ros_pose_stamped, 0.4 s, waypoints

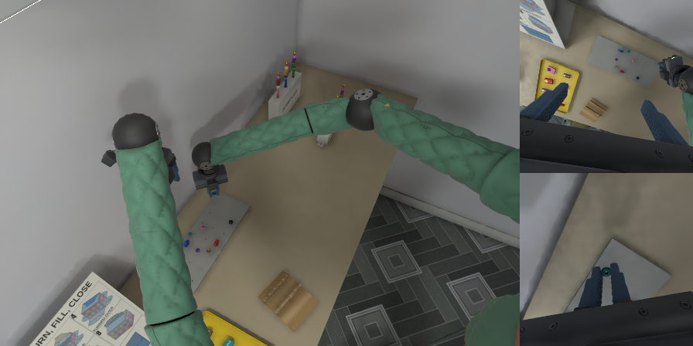R 920 -405 60, 0 0 -100, -81 -59 0, 14. L 889 -150 421, 0 0 -100, 0 -100 0, 110. Base. Camera 501 206 1123, 22 -56 -80, -94 -33 -2
right_pose: {position: {x: 0.9197, y: -0.4054, z: 0.0602}, orientation: {x: 0.891, y: -0.453, z: 0.003, w: 0.000}}
right_gripper: {position: 0.0137}
left_pose: {position: {x: 0.8887, y: -0.1497, z: 0.4210}, orientation: {x: -1.000, y: 0.000, z: 0.001, w: 0.001}}
left_gripper: {position: 0.1100}
base: {forward: 0.0000, left: 0.0000, turn_left: 0.000}

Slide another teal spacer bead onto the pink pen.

right_pose: {position: {x: 0.8315, y: -0.5137, z: 0.0963}, orientation: {x: 0.845, y: -0.535, z: 0.001, w: -0.001}}
right_gripper: {position: 0.0109}
left_pose: {position: {x: 0.8881, y: -0.1500, z: 0.4215}, orientation: {x: -1.000, y: 0.000, z: 0.001, w: 0.001}}
